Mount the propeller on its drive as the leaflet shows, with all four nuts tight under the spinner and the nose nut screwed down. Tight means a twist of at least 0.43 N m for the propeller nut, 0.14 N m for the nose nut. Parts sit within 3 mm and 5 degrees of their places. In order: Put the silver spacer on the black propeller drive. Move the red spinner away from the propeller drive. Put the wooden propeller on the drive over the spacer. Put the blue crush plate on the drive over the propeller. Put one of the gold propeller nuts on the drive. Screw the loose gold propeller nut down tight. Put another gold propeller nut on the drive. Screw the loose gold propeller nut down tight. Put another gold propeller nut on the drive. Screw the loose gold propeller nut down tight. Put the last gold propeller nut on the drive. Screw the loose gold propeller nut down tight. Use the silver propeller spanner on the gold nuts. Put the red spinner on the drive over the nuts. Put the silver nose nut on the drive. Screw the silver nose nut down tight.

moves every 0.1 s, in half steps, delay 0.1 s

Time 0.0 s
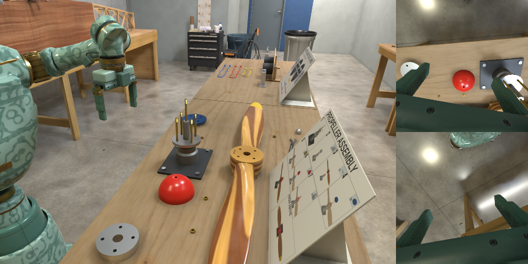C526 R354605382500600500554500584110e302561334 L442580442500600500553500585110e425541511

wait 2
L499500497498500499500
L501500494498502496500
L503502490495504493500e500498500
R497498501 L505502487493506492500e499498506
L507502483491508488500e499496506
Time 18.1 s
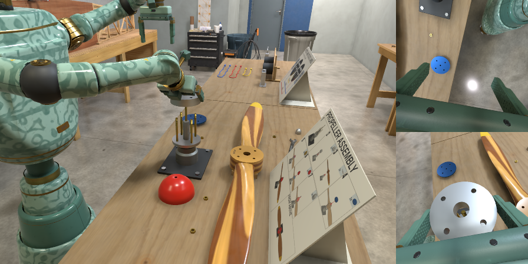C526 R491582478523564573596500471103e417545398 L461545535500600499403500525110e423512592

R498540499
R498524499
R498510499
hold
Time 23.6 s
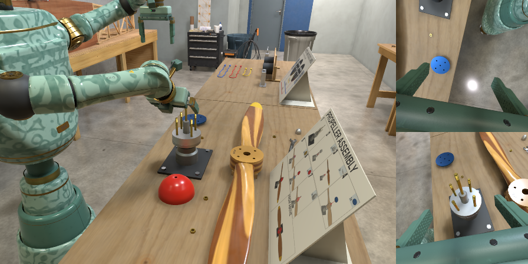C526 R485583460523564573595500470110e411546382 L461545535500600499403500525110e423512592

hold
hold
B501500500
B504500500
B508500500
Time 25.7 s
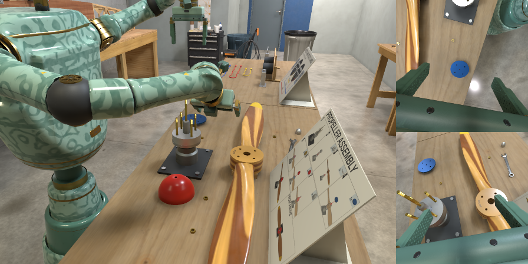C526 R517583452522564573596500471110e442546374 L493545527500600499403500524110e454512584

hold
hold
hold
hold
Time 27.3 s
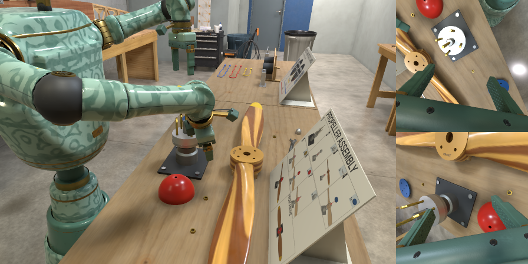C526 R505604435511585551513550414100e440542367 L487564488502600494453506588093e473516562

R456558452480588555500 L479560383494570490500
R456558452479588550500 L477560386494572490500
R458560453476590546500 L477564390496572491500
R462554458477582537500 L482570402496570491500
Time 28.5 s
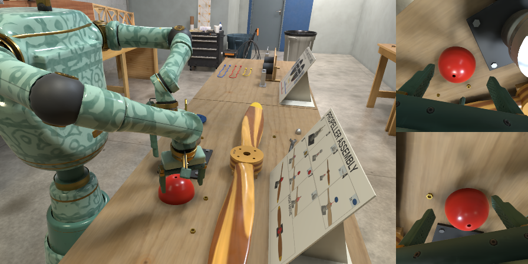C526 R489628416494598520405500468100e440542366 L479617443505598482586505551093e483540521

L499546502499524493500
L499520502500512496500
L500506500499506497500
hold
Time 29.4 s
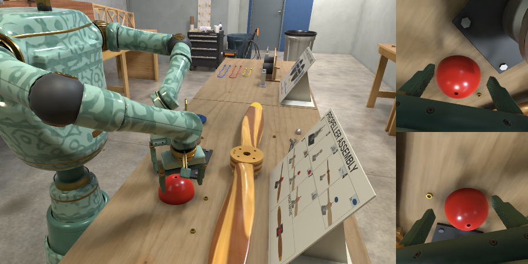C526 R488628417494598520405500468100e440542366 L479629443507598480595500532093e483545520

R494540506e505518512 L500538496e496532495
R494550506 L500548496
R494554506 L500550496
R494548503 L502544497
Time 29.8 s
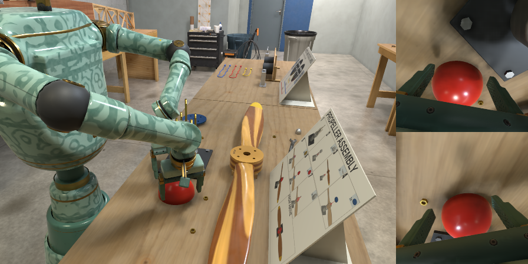C526 R487637418493598520405500468100e441546368 L479637442506598480595500532093e482551518

R497532501 L499530497
R500518500498500499485 L498516499500500500492
R500508500
R499502502 L500500500
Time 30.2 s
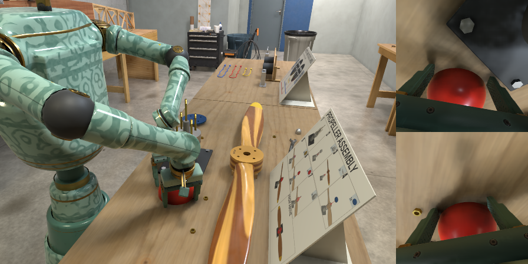C526 R487643418494598519405500468085e441551370 L479643442506598481595500532085e481556517

R498498503 L501498498
R497498505 L500498496
R497498505 L501498494
hold
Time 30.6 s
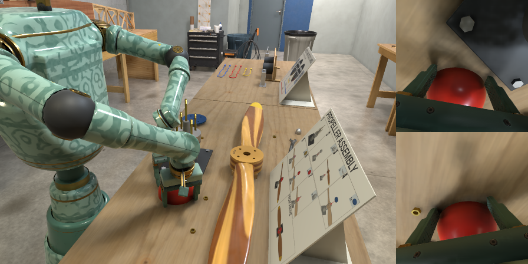C526 R487643418494598519405500468085e441551371 L479643441506598481595500532085e481556516

R498498503 L500500496
hold
hold
R498494503 L499494497
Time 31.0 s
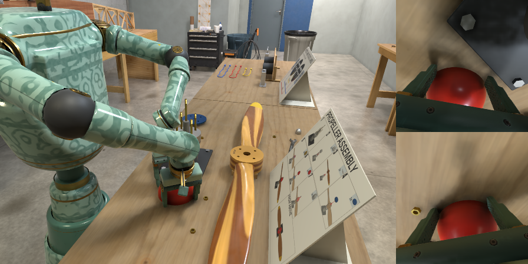C526 R487643419494598519405500468085e441551371 L479643441506598481595500532085e480556516

R496488502 L499488497
R490480506 L491478500
R476476510 L478472502
R454472513502500501500 L456472505
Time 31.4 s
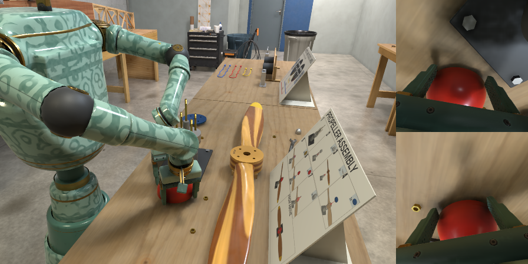C526 R485640419494598519405500468085e440548369 L478639441506598481595500532085e481553516

R431474516 L435478509498500499500
R412484517 L415488512
R402496518 L404496512e496510491
R403504517502500501500 L406502511e494518485
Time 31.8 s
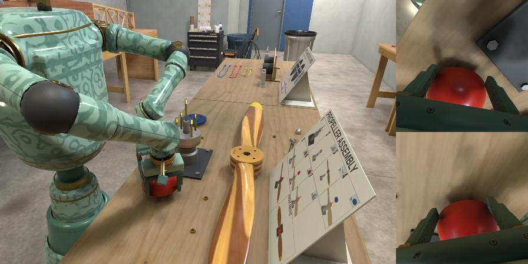C526 R472637421494598519405501468085e437545363 L464637443507598481595500532085e482552516

R414508514 L416508510e492520482
R434516511 L434516507e490522481
R454520508 L453520501e489524482
R471522507 L472522500
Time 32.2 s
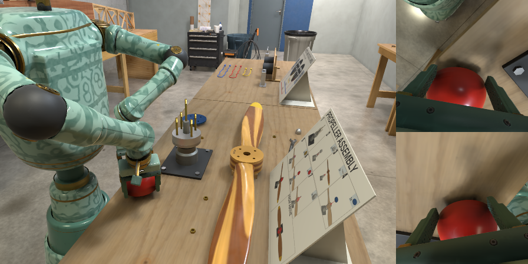C526 R456639423494598519405501468085e433545358 L449639446507598481595500532085e480555513

R488518505 L489520499
R496514502 L499514497
R498508503502500501525 L501506498498500499525
R498504503
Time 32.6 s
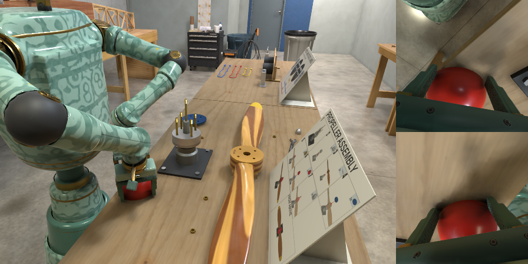C526 R454643424494598519405500468088e432548358 L447643446507598481595500532085e479559512

L499500497
hold
hold
hold
R499494497 L498496503
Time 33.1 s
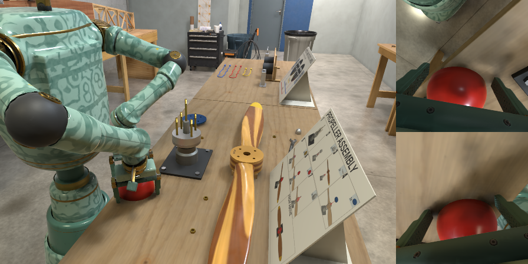C526 R454643424494598520405500468110e432549359 L447643445507598480595500532110e479559511

R502488492 L497490510
R506476485 L495476518
R507466479 L492462526
R509458473 L490444529
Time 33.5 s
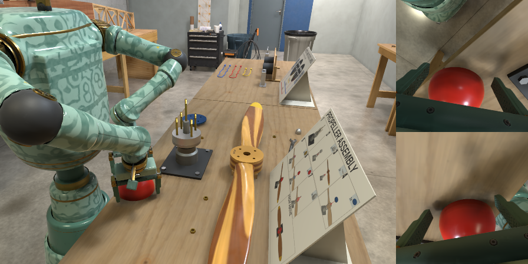C526 R455640422494598520405500468110e431547357 L446639448507598480595500533110e479557513

R510460471 L489428528
R509466475e487472486 L492412523
R505478482e493478492 L493402517
R502488492 L496404507
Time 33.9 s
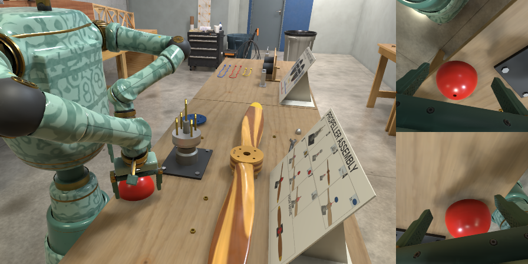C526 R457632416494598520405501468110e428541353 L444624453507598480595500533110e482547517

L497412501
L498436499
L498466499
L500488500
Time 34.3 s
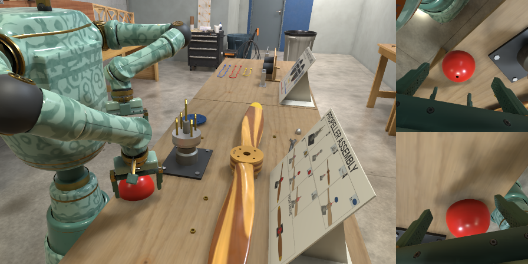C526 R457632416494598520405500468110e427539353 L444608453507598480595500532110e483535519

Le498504499
hold
hold
hold
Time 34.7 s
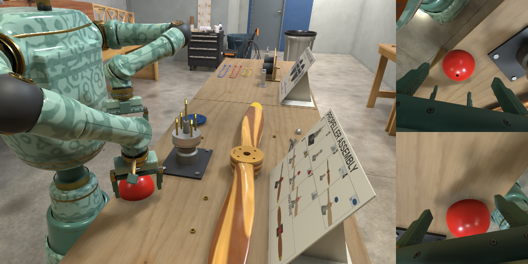C526 R457632416494598520405500468110e427539353 L444607453507598480595500532110e483534519

hold
B502500500
B505500500
R500500500 B511500500
B516500500
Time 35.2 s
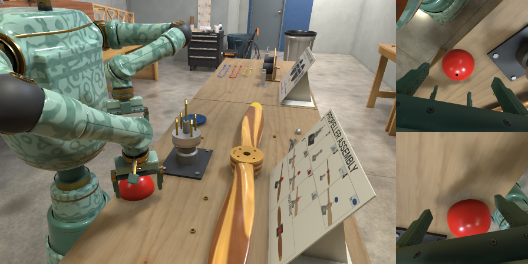C526 R458632416494598520405500468110e428539352 L445607453507598480595499532110e484534519

B521500499
B524500499
B525500500
B525500500
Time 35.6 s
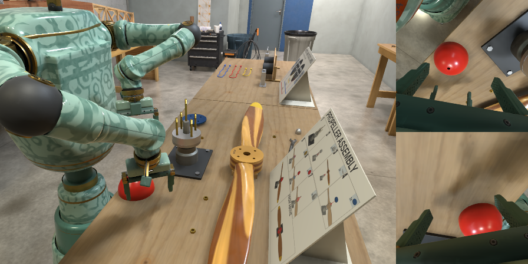C526 R467632413494598520405500468110e436539350 L454607451507598480595500532110e492535517

B524500500
B521500499
B517500499
B512500500
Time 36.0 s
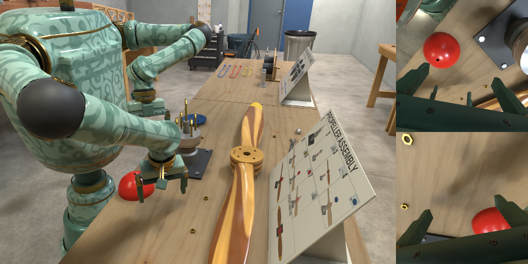C526 R476632411494598520405500469110e445539348 L463608448507598480595500532110e501534514

hold
hold
hold
hold
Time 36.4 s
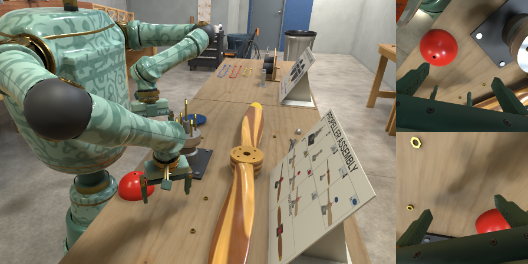C526 R478632410494598520405500468110e448539347 L465607448507598480595500532110e504535514

hold
hold
hold
R509496505502490497490 L509494496
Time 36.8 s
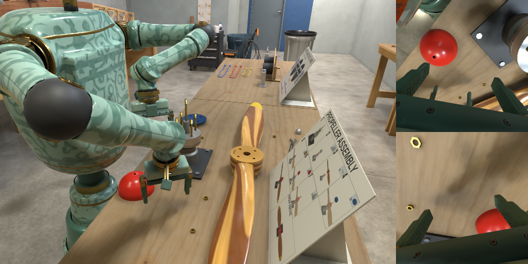C526 R478632410494598520405500468110e448539347 L465607448507598480595500532110e504535514

R519492511505476491500 L526490491
R538486519511456485500 L547482485
R553480528514438480500 L564474484500498500490
R570474535514420471500 L582470489498490503500
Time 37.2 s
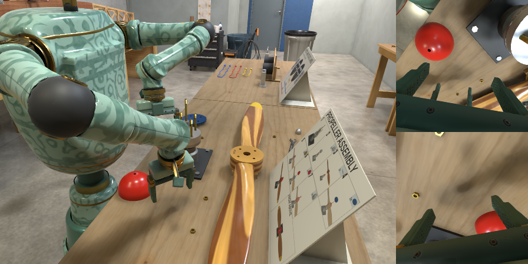C526 R483630413496597524415509448100e449539348 L472605446507598480595500532110e504533516

R579472540515410465500 L591474498494480506500
R586470544515406460500 L592484513490460513500
R586468544515404458500 L590492523487440518500
R582468542512406454500 L589502538484422528500
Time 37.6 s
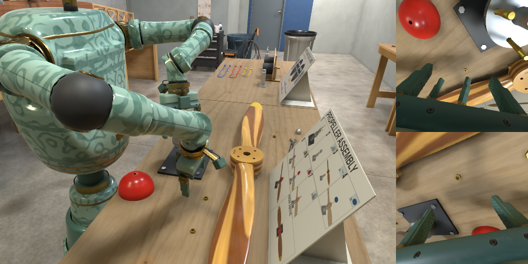C526 R502623422502594535477534409100e456539356 L492600447504597476582510556100e505533530

R580468541511408451500 L588510547483410534500
R580468541510408450500 L589514555484404537500
R581466539508410449500 L589514555485406540500
R583466540506412444500 L589512555487406543500
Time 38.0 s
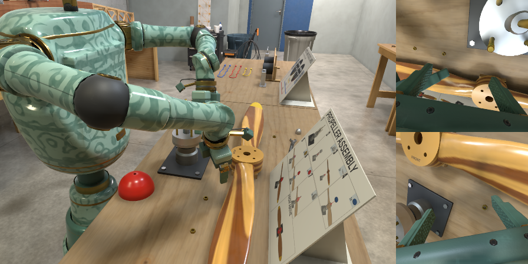C526 R519616431508589545548536420100e462542363 L511603457498594466525534591100e501542547

R581468539506414441500 L587512558490406547500
R572470536505424446500 L584512559491410548500
R560474532503436454500 L584514559490410550500
R545480523500454463500 L586516560493410553500
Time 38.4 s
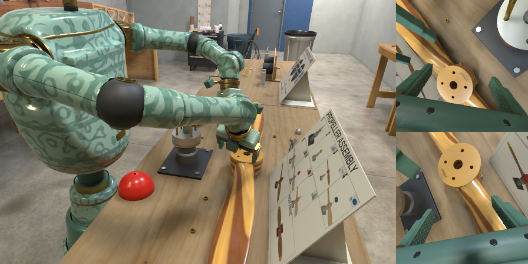C526 R533611437512584553589514457100e466546370 L527605468492590457460537584100e498547554

R527488513500472475500 L585516557495416554500
R514494503501486487500 L577510550497424551500
L564504541498436545500
L547504531499454534500
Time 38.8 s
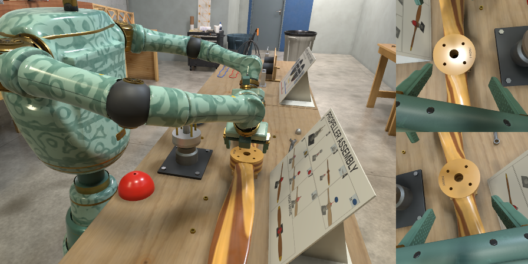C526 R538609440515582556597500475100e468547375 L544608479487584447411513543100e497552555

L530504519500472521500
L516502509500486509500
hold
hold
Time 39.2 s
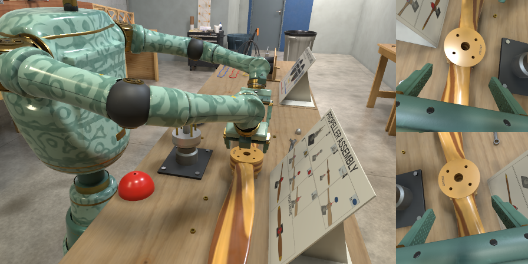C526 R538609440515582556597500474100e468548375 L550609483485581444403500525100e498553552

L497498501501500498500
hold
hold
R499512502 L500514500
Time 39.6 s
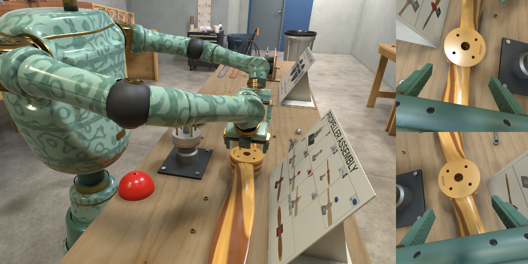C526 R538609440515582556597500474100e468548375 L550609483486582444403500525100e498553553

R499528502 L498530499
R499554502 L496554500
R501570503 L495572502
R502582505 L494586499
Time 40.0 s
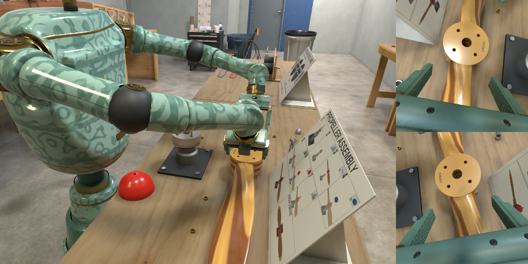C526 R538619440515582556597500474100e468554378 L549619483485582444403500525100e497558551

R501580510 L493584492
R501570510 L493572489500498500500
R501554510 L494554490
R501532507 L498536492
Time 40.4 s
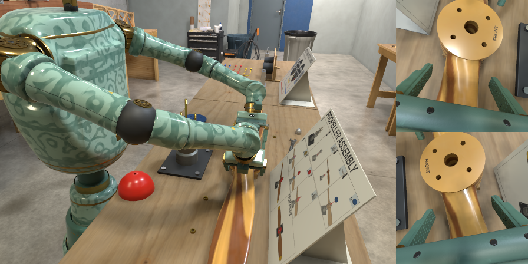C526 R539633442515582556597500474100e468561384 L548633481485582444403500525100e496564546

R499520506 L498522495
hold
R499502502 L498502499
hold
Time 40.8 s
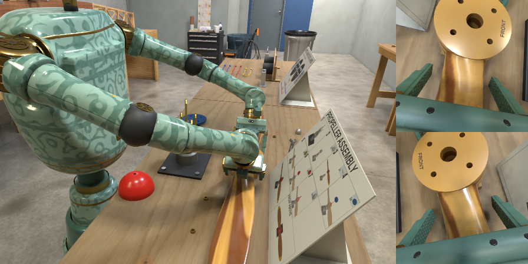C526 R539636443515582556597500474100e468565388 L548637480486582444403500525100e496567543

hold
R500500500500498500500
R498500499500498500460 L500498500500500500460
R497500501500500500460 L500498500500500500460
R498498499500500500460 L500498500500500500460
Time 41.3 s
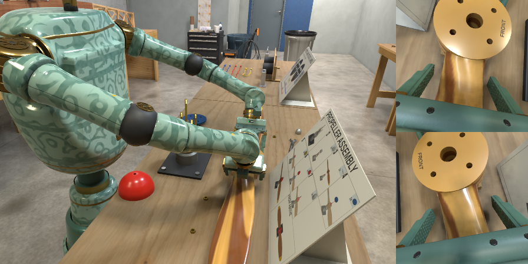C526 R539636443514582556597500475091e468565389 L548637480486582444403500525079e496567544

R500498500500500500460 L497498501500500500490
R500498500500500500490 L497498501500500500490
R500498500500500500490 L497498501500502500490
R500498500501502498490
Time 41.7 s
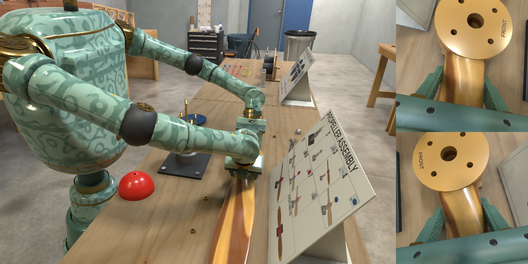C526 R538637443514582556597500475063e468565388 L548637480486582444403500524063e496567544

hold
hold
R500498500498500499500
hold
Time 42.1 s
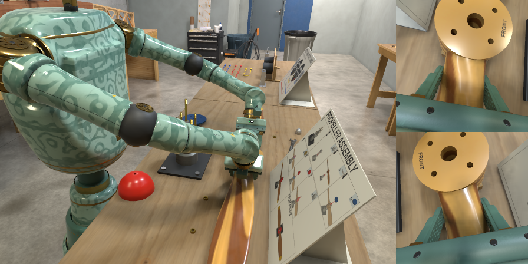C526 R538637443514582556597500475063e468565388 L548637480486582444403500525063e496567544

hold
hold
R500490500 L497490501
R500478500 L497478501
R496456500 L496456500
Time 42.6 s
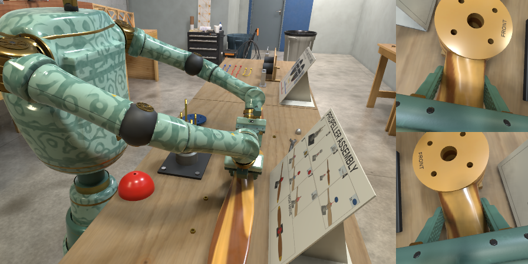C526 R538636443514582555597501475063e468564388 L548637480486582444403500525063e496567544

R490434501 L491436500
R480412503 L484414505499500502500
R475400507501498498500 L477400508
R470392508 L469392510
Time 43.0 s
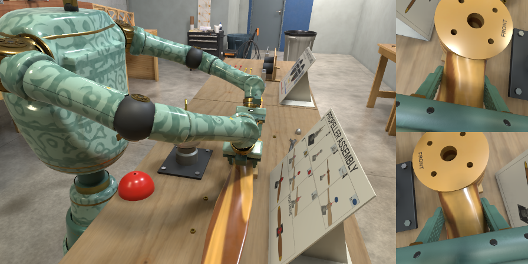C526 R536623444514582555597500474063e468557381 L546623481486582444403501525063e496561550

R463388509e495426456 L460390510
R457388510e491424458 L456388509
R455390511e488428464 L455388511500500504500
R451392514e485432469 L453390515
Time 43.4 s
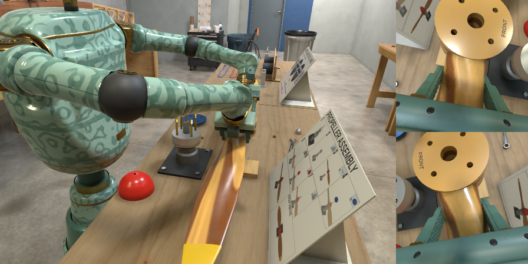C526 R529601446514582555597500475063e466543371 L539602483487582445403501525063e494551561

R448392514 L452392516
R451402514 L453402517
R457418510 L457416515
R471440507 L469438510
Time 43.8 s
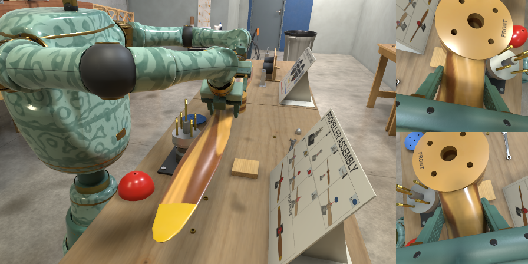C526 R518580449514582556597501474063e462527365 L529580486487582444403501525063e489541571

R483460502 L480458507
R491478500 L491476504
R497488498
hold
